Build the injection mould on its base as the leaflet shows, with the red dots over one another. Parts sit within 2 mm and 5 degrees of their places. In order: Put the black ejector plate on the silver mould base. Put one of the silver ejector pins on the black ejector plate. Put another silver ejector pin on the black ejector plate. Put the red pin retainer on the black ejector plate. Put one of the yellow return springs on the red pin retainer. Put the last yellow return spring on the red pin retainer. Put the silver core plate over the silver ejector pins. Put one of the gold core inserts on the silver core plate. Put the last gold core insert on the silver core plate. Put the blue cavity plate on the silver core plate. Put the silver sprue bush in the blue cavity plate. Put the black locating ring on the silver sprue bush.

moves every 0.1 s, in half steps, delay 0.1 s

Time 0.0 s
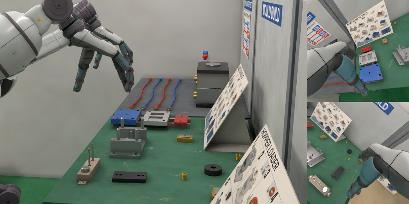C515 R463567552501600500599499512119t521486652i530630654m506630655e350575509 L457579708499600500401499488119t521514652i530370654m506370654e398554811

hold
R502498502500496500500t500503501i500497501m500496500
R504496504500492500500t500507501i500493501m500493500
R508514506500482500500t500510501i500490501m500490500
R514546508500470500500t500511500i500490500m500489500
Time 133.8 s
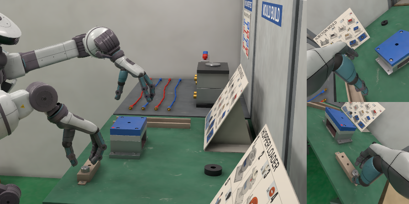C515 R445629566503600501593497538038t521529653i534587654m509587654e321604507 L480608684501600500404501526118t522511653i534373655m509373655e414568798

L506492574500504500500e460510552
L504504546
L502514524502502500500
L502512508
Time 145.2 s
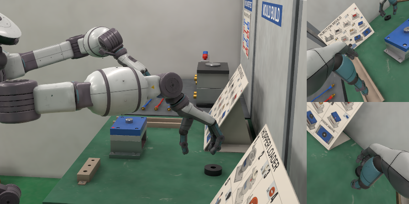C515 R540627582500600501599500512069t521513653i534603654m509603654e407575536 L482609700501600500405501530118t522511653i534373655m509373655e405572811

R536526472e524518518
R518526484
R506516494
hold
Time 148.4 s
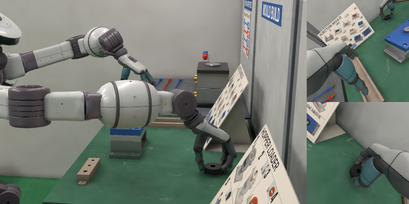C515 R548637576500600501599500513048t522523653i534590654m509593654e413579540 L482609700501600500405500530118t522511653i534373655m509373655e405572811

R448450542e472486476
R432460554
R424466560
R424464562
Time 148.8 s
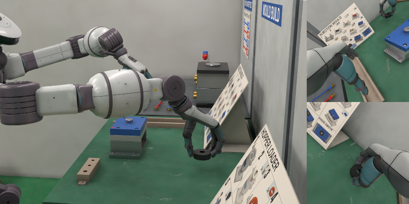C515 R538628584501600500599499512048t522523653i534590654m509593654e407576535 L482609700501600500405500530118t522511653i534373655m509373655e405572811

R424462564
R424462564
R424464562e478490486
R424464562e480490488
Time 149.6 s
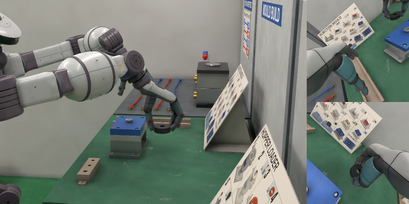C515 R506614610501600501599499512048t522523653i534590654m509593654e395571527 L482609700501600500405500530118t522511653i534373655m509373655e405572811

R424464564
R424464564500500504500
R428466560e506482508
R434474554
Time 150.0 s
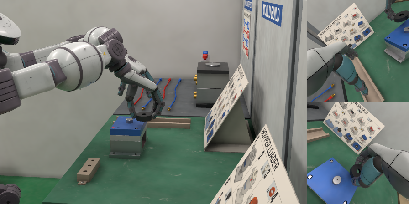C515 R489606623501600501599499512048t522523653i534590654m509592654e394566527 L482609700501600500405500530118t522511653i534373655m509373655e405572811

R450494542
R464514530
R480528516
R492530506
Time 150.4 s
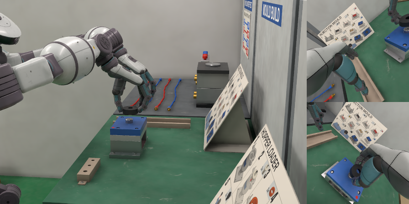C515 R478605632500600500599499512048t522523653i534590654m509592654e395564528 L482609700501600500405500530118t522511653i534373655m509373655e405572811

R498520502
hold
hold
hold
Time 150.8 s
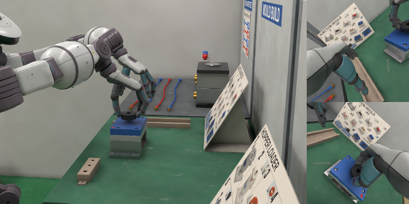C515 R477610633500600500599500512048t522523653i534590654m509592654e395565528 L482609700501600500405500530118t522511653i534373655m509373655e405572811

hold
R502502500
R502508500
R502512500
R500514500
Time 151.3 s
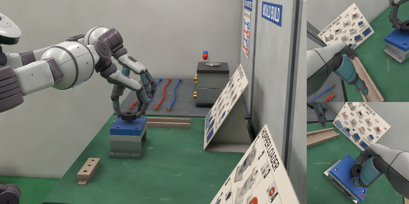C515 R477610633500600500599500512048t522523653i534590654m509592654e395565528 L482609700501600500405501530118t522511653i534373655m509373655e405572811

R500516500
R500514500
hold
R498500500
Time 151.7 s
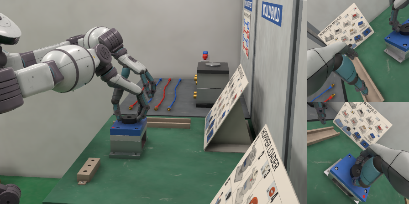C515 R478614633500600500599500512048t522523653i534590654m509592654e395566528 L482609700501600500405500530118t522511653i534373655m509373655e405572811

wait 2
R500500500t501521496i498490498m500489497
Rt500507499i499497499m500496499
Rt500499500i500501500m500501500
hold
Ri500501500m500501500
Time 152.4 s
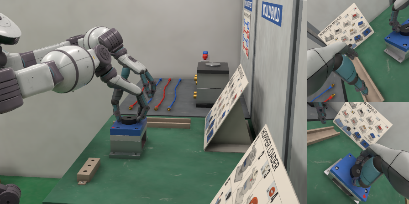C515 R477614633500600500599500512051t521521653i534592654m509594654e395566528 L482609700501600500405501530118t522511653i534373655m509373655e405572811

Rt500499500i500501500m500501500
Rt500498500i500503500m500503500
Rt500494500i500508500m500507500
Rt500493500i500509500m500508500
Rt500495500m500505500
Rt500498500m500501500
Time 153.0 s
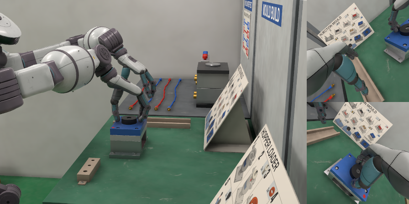C515 R477614633500600500599500512066t521515653i534600654m509602654e395566528 L482609700501600500405501530118t522511653i534373655m509373655e405572811

hold
R500498500e500506498
R500484500e504502504
R500468498
R494458490
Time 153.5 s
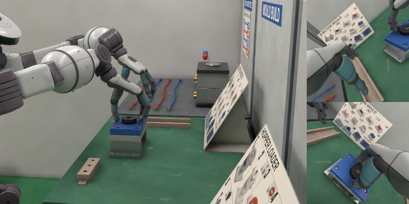C515 R477613633500600500599500512068t521514653i534602654m509602655e395567528 L482609700501600500405500530118t522511653i534373655m509373655e405572811

R484460476
R472464452
R464466434
R456466422
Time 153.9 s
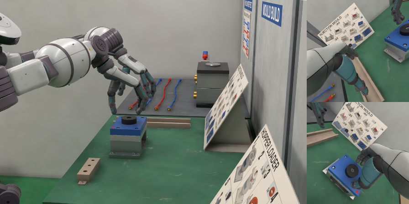C515 R474605628500600500599500512068t521514653i534602654m509602655e390566525 L482609701501600500405501530118t522511653i534373655m509373655e405572811

R452464418
R452464418
R454464420
R462470430
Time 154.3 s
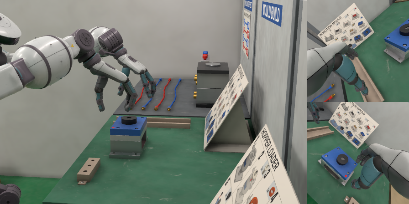C515 R465597611500600501599499512068t521514653i534602654m509602655e373572516 L482609700501600500405501530118t522511653i534373655m509373655e405572811

R470478444
R480494466
R490508482
R498510494
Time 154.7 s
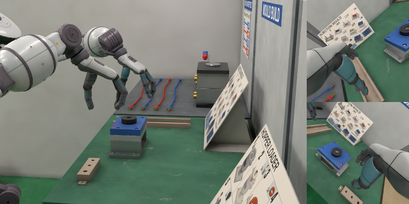C515 R458593599500600501599500512068t521514653i534602654m509602655e363577511 L481609700501600500405501530118t522511653i534373655m509373655e405572811

R500504498
hold
hold
hold
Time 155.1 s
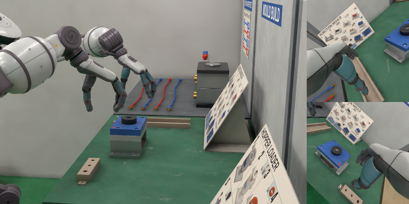C515 R457594598500600500599500512068t521514653i534602654m509602655e362578511 L482609700501600500405501530118t522511653i534373655m509373655e405572811

hold
hold
hold
hold
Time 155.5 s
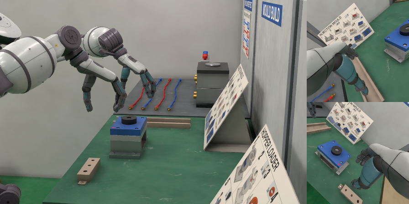C515 R457594598500600500599500512068t521514653i534602654m509602655e362578511 L482609700501600500405501530118t522511653i534373655m509373655e405572811

hold
hold
hold
hold
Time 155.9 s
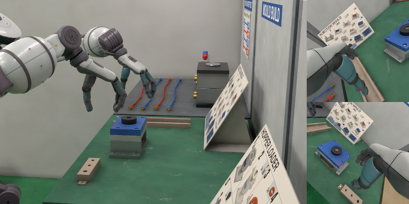C515 R457594598500600500599500512068t521514653i534602654m509602655e362578511 L482609700501600500405501530118t522511653i534373655m509373655e405572811

done
